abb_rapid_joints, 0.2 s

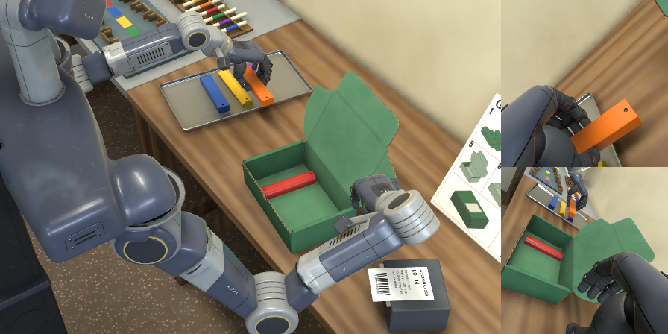R joints 29 42 -1 86 62 -116 -62, 492 -247 183, 10 24 -97, 36 90 26, 39, tips 15 20 124, 21 74 125, 4 74 126, -13 75 122, -27 77 110. L joints 59 54 -72 84 47 -56 6, 604 301 91, 14 -2 -99, -98 17 -14, 25, tips 16 -29 123, 21 -68 125, 4 -68 125, -13 -68 122, -28 -66 109. Torso joints 594. Base. Camera -173 -942 1259, 37 61 -70, 84 -54 -3
T_ROB_R: MoveAbsJ [29.2,41.7,-1.5,85.7,61.6,-115.7,-61.8], vmax, fine, tool0;
T_ROB_R: g_MoveTo 39.5;
T_ROB_R: Set_thumb [14.9,19.6,123.9];
T_ROB_R: Set_index [21.4,73.9,125.1];
T_ROB_R: Set_middle [3.6,74.4,125.6];
T_ROB_R: Set_ring [-12.8,74.8,121.5];
T_ROB_R: Set_little [-27.3,76.8,109.5];
T_ROB_L: MoveAbsJ [59.4,54.3,-72.0,83.6,47.1,-55.9,5.9], vmax, fine, tool0;
T_ROB_L: g_MoveTo 24.7;
T_ROB_L: Set_thumb [15.5,-28.6,123.5];
T_ROB_L: Set_index [20.6,-68.4,125.1];
T_ROB_L: Set_middle [3.5,-68.2,124.8];
T_ROB_L: Set_ring [-12.7,-68.4,121.9];
T_ROB_L: Set_little [-27.8,-66.2,109.4];
Set_torso [594.4];
Set_base [0.0,0.0,0.0];

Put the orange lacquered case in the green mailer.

T_ROB_R: g_MoveTo 39.4;
T_ROB_R: Set_thumb [15.0,19.4,124.0];
T_ROB_R: Set_index [21.4,73.5,125.5];
T_ROB_R: Set_middle [3.6,74.5,125.6];
T_ROB_L: MoveAbsJ [61.6,51.9,-73.9,92.5,42.5,-60.3,11.8], vmax, fine, tool0;
T_ROB_L: g_MoveTo 9.8;
T_ROB_L: Set_thumb [15.8,-48.3,116.7];
T_ROB_L: Set_index [20.4,-56.9,122.0];
T_ROB_L: Set_middle [4.2,-62.7,123.6];
T_ROB_L: Set_ring [-12.3,-66.1,121.1];
T_ROB_L: Set_little [-27.8,-66.2,109.5];
Set_base [0.2,0.1,0.0];
